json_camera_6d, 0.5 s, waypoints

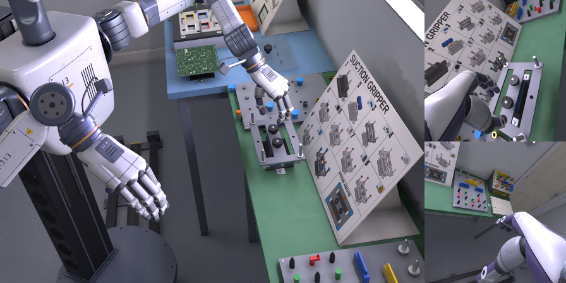R -140 101 876, 10 76 64, 89 23 -40, 96, tips 15 -12 123, 21 106 124, 4 106 125, -13 107 122, -28 104 102. L 166 -75 1335, 10 76 64, -77 -35 53, 45, tips 15 -17 124, 24 -77 125, 6 -77 125, -10 -40 66, -21 -40 59. Base. Camera 1754, -10 -76 -64
{"right": {"position": [-0.140, 0.101, 0.876], "rotation": [0.452, -0.610, 0.651, 0.886, 0.228, -0.403], "gripper": 0.096, "thumb": [0.015, -0.012, 0.123], "index": [0.021, 0.106, 0.124], "middle": [0.004, 0.106, 0.125], "ring": [-0.013, 0.107, 0.122], "little": [-0.028, 0.104, 0.102]}, "left": {"position": [0.166, -0.075, 1.335], "rotation": [-0.629, 0.550, -0.550, -0.771, -0.351, 0.531], "gripper": 0.045, "thumb": [0.015, -0.017, 0.124], "index": [0.024, -0.077, 0.125], "middle": [0.006, -0.077, 0.125], "ring": [-0.010, -0.040, 0.066], "little": [-0.021, -0.040, 0.059]}, "base": [0.000, 0.000, 0.000]}

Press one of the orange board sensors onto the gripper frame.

{"right": {"position": [-0.141, 0.100, 0.877], "rotation": [0.453, -0.609, 0.651, 0.886, 0.227, -0.403], "gripper": 0.096, "thumb": [0.015, -0.012, 0.123], "index": [0.021, 0.106, 0.124], "middle": [0.004, 0.106, 0.125], "ring": [-0.013, 0.107, 0.122], "little": [-0.028, 0.104, 0.102]}, "left": {"position": [0.183, -0.129, 1.414], "rotation": [-0.521, 0.592, -0.615, -0.847, -0.274, 0.455], "gripper": 0.036, "thumb": [0.015, -0.023, 0.124], "index": [0.024, -0.072, 0.125], "middle": [0.006, -0.072, 0.125], "ring": [-0.010, -0.040, 0.066], "little": [-0.021, -0.040, 0.059]}, "base": [0.000, 0.000, 0.000]}
